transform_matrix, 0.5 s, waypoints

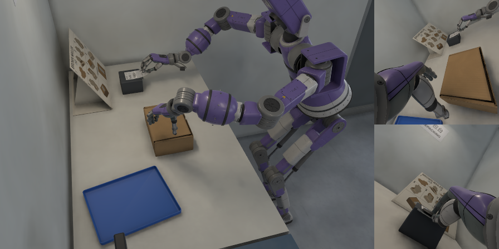R 675 -401 90, 77 0 -64, 64 1 77, 0, tips 16 42 123, 21 55 125, 4 55 124, -12 52 121. L 679 156 168, 4 -6 -100, -59 80 -7, 89, tips 15 4 125, 21 -100 126, 4 -101 125, -12 -100 121. Base. Camera 856 1210 1063, -19 -74 -64, -97 25 0
right matrix: -0.008 0.643 0.766 0.675 1.000 0.007 0.004 -0.401 -0.002 0.766 -0.643 0.090; gripper: 0.000; thumb: 0.016 0.042 0.123; index: 0.021 0.055 0.125; middle: 0.004 0.055 0.124; ring: -0.012 0.052 0.121
left matrix: -0.806 -0.590 0.037 0.679 -0.591 0.804 -0.062 0.156 0.007 -0.072 -0.997 0.168; gripper: 0.089; thumb: 0.015 0.004 0.125; index: 0.021 -0.100 0.126; middle: 0.004 -0.101 0.125; ring: -0.012 -0.100 0.121
base: 0.000 0.000 0.000

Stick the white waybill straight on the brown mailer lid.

right matrix: -0.008 0.645 0.764 0.651 1.000 0.006 0.006 -0.392 -0.001 0.764 -0.645 0.177; thumb: 0.016 0.049 0.121; index: 0.021 0.048 0.122; middle: 0.004 0.052 0.123; ring: -0.013 0.052 0.121
left matrix: -0.852 -0.487 0.190 0.709 -0.523 0.790 -0.320 0.128 0.005 -0.372 -0.928 0.154; gripper: 0.046; thumb: 0.015 -0.018 0.125; index: 0.021 -0.077 0.126; middle: 0.004 -0.077 0.125; ring: -0.012 -0.076 0.121
